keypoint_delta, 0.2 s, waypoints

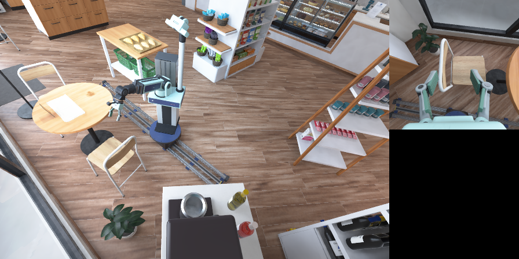R -538 1091 932, -30 79 -54, -87 0 49, 70. Base. Camera 1411, 8 78 62, 99 -11 0

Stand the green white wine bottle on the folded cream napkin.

R500499501500501500500501500 B529548552
